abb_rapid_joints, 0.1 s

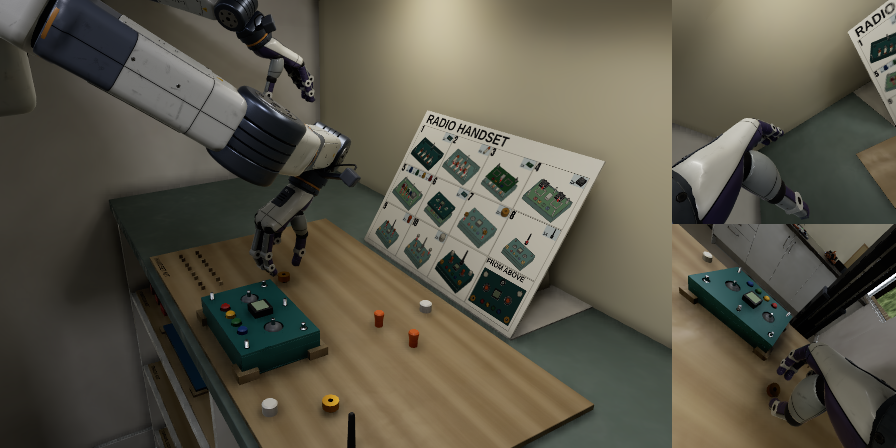R joints 52 20 -75 63 83 -102 -137, 462 -141 46, 0 0 -100, -100 1 0, 35, tips 15 22 124, 24 72 126, 7 72 125, -10 41 66, -22 39 59. L joints 94 37 -107 90 -122 56 -113, 664 167 268, 0 0 -100, -100 1 0, 96, tips 15 12 123, 21 -106 124, 4 -106 125, -13 -106 122, -28 -104 102. Torso joints 891. Base. Camera 21 -934 509, 53 75 -39, 82 -58 0
T_ROB_R: MoveAbsJ [52.2,20.0,-75.5,63.2,83.0,-102.1,-137.4], vmax, fine, tool0;
T_ROB_R: g_MoveTo 35.2;
T_ROB_R: Set_thumb [15.5,21.6,124.1];
T_ROB_R: Set_index [23.9,71.9,125.6];
T_ROB_R: Set_middle [6.9,71.6,125.0];
T_ROB_R: Set_ring [-10.3,40.5,65.9];
T_ROB_R: Set_little [-21.8,39.0,59.4];
T_ROB_L: MoveAbsJ [93.6,37.0,-106.9,89.8,-122.1,55.6,-113.4], vmax, fine, tool0;
T_ROB_L: g_MoveTo 96.0;
T_ROB_L: Set_thumb [15.0,12.1,123.1];
T_ROB_L: Set_index [21.1,-105.7,124.2];
T_ROB_L: Set_middle [3.9,-106.2,125.3];
T_ROB_L: Set_ring [-12.6,-105.9,121.6];
T_ROB_L: Set_little [-28.2,-104.4,102.2];
Set_torso [891.2];
Set_base [0.0,0.0,0.0];

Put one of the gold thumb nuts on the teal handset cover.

T_ROB_R: MoveAbsJ [51.9,20.0,-75.5,63.1,82.7,-101.7,-137.5], vmax, fine, tool0;
T_ROB_R: g_MoveTo 34.5;
T_ROB_R: Set_thumb [15.5,21.7,124.1];
T_ROB_R: Set_index [23.9,71.4,125.6];
T_ROB_R: Set_middle [6.8,70.9,125.0];
T_ROB_R: Set_ring [-10.3,40.6,66.0];
T_ROB_R: Set_little [-21.5,39.0,59.5];
T_ROB_L: MoveAbsJ [93.6,37.1,-106.9,89.8,-122.1,55.6,-113.4], vmax, fine, tool0;
T_ROB_L: Set_thumb [15.0,12.0,123.1];
Set_base [0.0,0.1,0.0];
